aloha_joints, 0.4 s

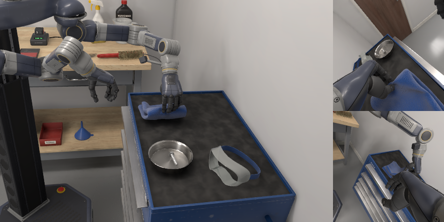R joints -80 68 60 109 -34 -115 -67, 366 83 128, 0 0 -100, 34 94 0, 29, tips 15 25 125, 21 68 125, 4 69 125, -12 69 121, -27 70 109. L joints 59 80 -80 85 95 -65 -25, 545 242 74, 0 -1 -100, -68 73 0, 3, tips 16 -31 124, 22 -49 125, 4 -49 126, -12 -47 122, -28 -48 109. Torso joints 626. Camera 1102 -682 740, -43 73 -53, 83 55 8
[1.031, 1.405, -1.400, 1.480, 1.658, -1.129, -0.440, 0.03, 0.016, -0.031, 0.124, 0.022, -0.049, 0.125, 0.004, -0.049, 0.126, -0.012, -0.047, 0.122, -0.028, -0.048, 0.109, -1.398, 1.188, 1.051, 1.895, -0.589, -2.011, -1.164, 0.30, 0.015, 0.025, 0.125, 0.021, 0.068, 0.125, 0.004, 0.069, 0.125, -0.012, 0.069, 0.121, -0.027, 0.070, 0.109, 0.626]

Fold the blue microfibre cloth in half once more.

[0.976, 1.357, -1.431, 1.434, 1.608, -1.083, -0.444, 0.00, 0.020, -0.072, 0.104, 0.018, -0.027, 0.113, 0.005, -0.036, 0.119, -0.012, -0.047, 0.121, -0.028, -0.048, 0.109, -1.398, 1.188, 1.052, 1.895, -0.588, -2.011, -1.165, 0.30, 0.015, 0.024, 0.124, 0.021, 0.069, 0.125, 0.004, 0.069, 0.125, -0.012, 0.069, 0.121, -0.028, 0.071, 0.109, 0.626]
